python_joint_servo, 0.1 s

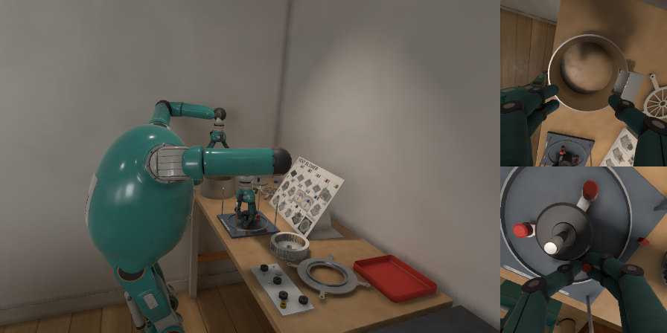R joints 101 41 -93 114 84 -73 150, 376 -43 47, 5 -3 -100, 57 -82 5, 4, tips 0 -10 144, 12 10 146, -12 11 146. L joints 97 105 -80 113 -74 88 42, 378 419 217, 0 1 -100, 98 21 1, 68, tips 0 43 145, 12 -42 147, -12 -42 147. Torso joints 468. Base. Camera -115 -1180 615, 39 89 -25, 92 -38 8
right.servo_j([1.758, 0.714, -1.620, 1.988, 1.468, -1.267, 2.619])
right.gripper.move(0.004)
right.move_thumb(0.000, -0.010, 0.144)
right.move_index(0.012, 0.010, 0.146)
right.move_middle(-0.012, 0.011, 0.146)
left.servo_j([1.700, 1.830, -1.388, 1.977, -1.284, 1.529, 0.727])
left.gripper.move(0.068)
left.move_thumb(0.000, 0.043, 0.145)
left.move_index(0.012, -0.042, 0.147)
left.move_middle(-0.012, -0.042, 0.147)
torso.move(0.468)
base.move(0.000, 0.000, 0.000)

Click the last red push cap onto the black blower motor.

right.servo_j([1.746, 0.709, -1.628, 1.979, 1.454, -1.259, 2.617])
right.gripper.move(0.000)
right.move_thumb(0.000, 0.003, 0.139)
right.move_index(0.012, 0.000, 0.141)
right.move_middle(-0.012, 0.001, 0.142)
left.servo_j([1.701, 1.829, -1.387, 1.975, -1.283, 1.530, 0.726])
left.gripper.move(0.069)
left.move_middle(-0.012, -0.043, 0.147)
